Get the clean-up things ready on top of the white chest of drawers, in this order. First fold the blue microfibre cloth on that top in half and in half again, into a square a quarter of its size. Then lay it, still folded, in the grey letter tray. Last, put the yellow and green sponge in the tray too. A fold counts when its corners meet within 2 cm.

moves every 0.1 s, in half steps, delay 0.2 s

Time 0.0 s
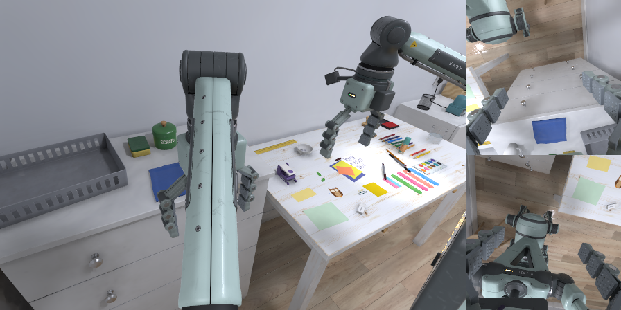C535 R568577370500600500588500548116e646547353 L496585321500600499412500452116e504557243

hold
R500494500 L500494500
R500480500e500482500 L500480500e500482500
R500464500e500464500 L500464500e500464500
R500456500e500456500 L500456500e500456500
R500458500e500458500 L500458500e500458500
R500468500e502460501 L500466500e499462498
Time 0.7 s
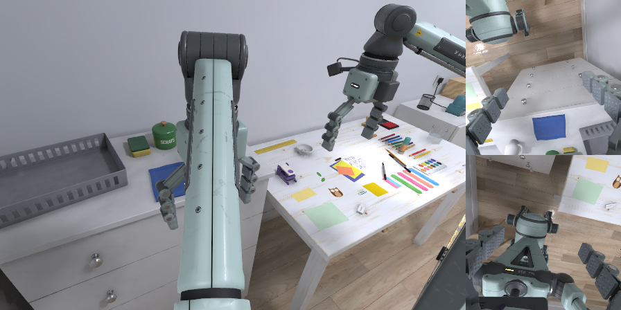C535 R568571370500600500588500548116e646543353 L496579321500600500412500452116e504553243

R500482500e504476501 L500482500e499478498
L500496500
hold
hold
hold
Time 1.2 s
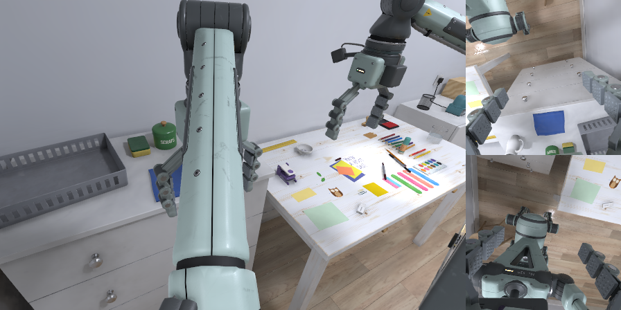C535 R568565370500600500588500548116e646535353 L496573321500600499412500452116e504545243

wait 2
L498500499502498499500
L498502499505494495500
L498504499508490492500
L498504501511488489500e499508481
L497502503514484485500
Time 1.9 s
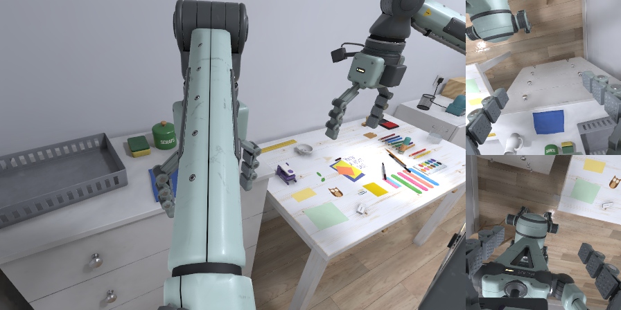C535 R568565370500600500588500548116e646535353 L496573321502600502413502450116e504546242

L497502503517480484500e493516471
L495502503518478478500e492520467
L495502505521474475500
L494498509524470471500e488530459
L493494511524468465500e491532458
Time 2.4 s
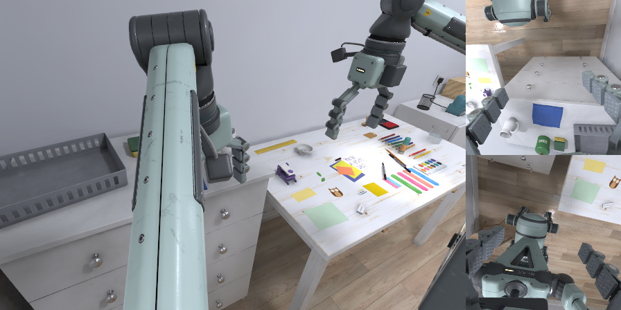C535 R568565370500600500588500548116e646535353 L495574321515597517425523438116e502550235

L493490511526466459500e487538457
L490488514527464454500e483546456
L485482517527464447500e481552457
L481476518527464439500e479556461
L476470518525464432500e477562463
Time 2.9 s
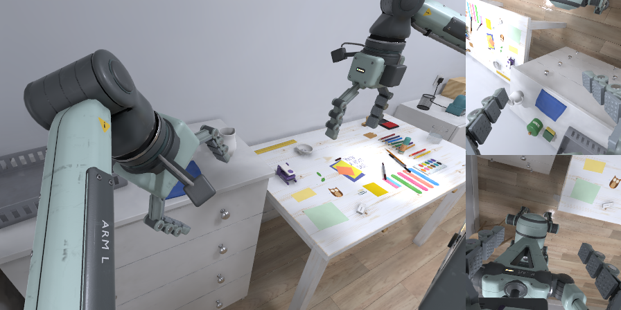C535 R568565370500600500588500548116e646535353 L492572325539576552468564430116e497563221

L472466519522464425500e475566468
L463464521520466418500
L454462523518470412500
L448464525516476405500
L441470527513482400500e465578499
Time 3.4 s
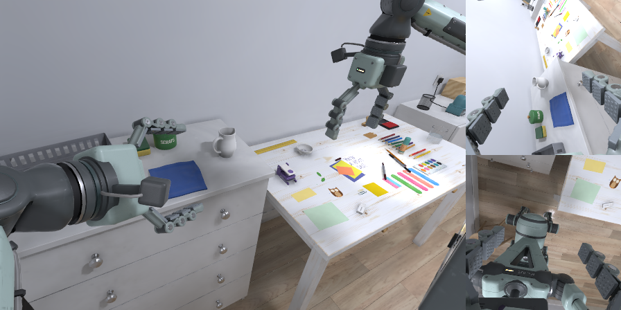C535 R568565370500600500588500548116e646535353 L485564330553532578535576445116e492578214

L433478534508488394500e462580508
L429486541505496389500e462580519
L431494549503502391500e464572527
L433496556500506394500e466562532
L441496556502508401500e467552539
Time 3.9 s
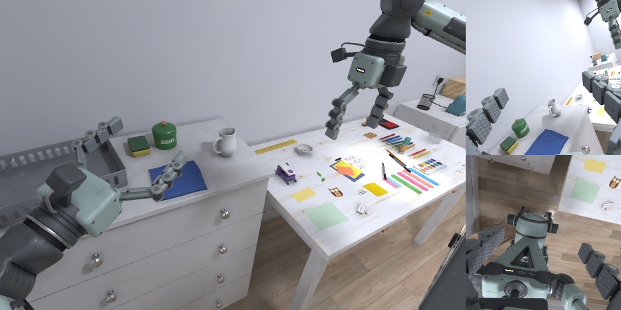C535 R568565370500600500588500548116e646535353 L468556338541473587591511460116e482599215

L450490553505506414500e472542536
L458480547504504426500e477528537
L467472539502500440500
L473468532499498450500
L482468528496498460500e486504529
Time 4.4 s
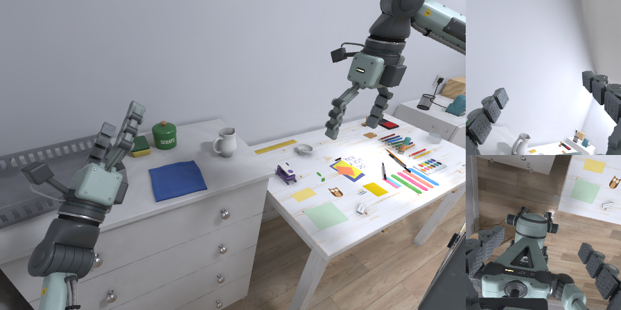C535 R568565370500600500588500548116e646535353 L452554353510447584563438453116e473612225

L486474527490498462500e488500530
Re502498501 L483486531478502459500e489488524
Re500502500 L477508531468506456500e492484523
L466524526460506448500e494486523
L461542514459506445500e495488519
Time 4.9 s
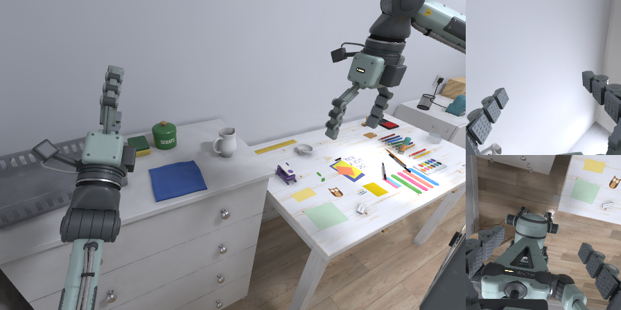C535 R568565370500600500588500548116e646534353 L446548363487458590528412462116e469612235

L452554499461502444500e496490514
L451560489461500444500e496492514
L458562478463498444500e497492512
L465564470464496442500
L473562462464494442500
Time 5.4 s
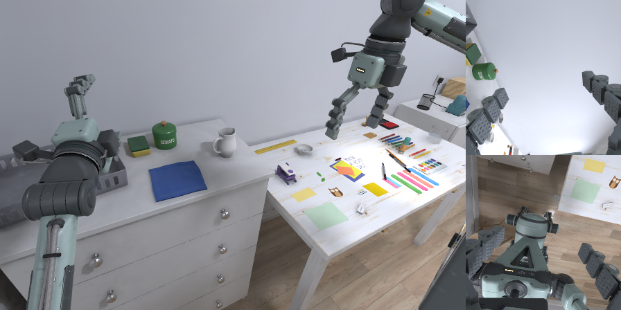C535 R568565370500600500588500548116e646535353 L435562365480503598474403498116e468610239

L483560456463494444500
L493556450465496445500
L502554449465496447500
L510550449464496451500
L518546455463496453500
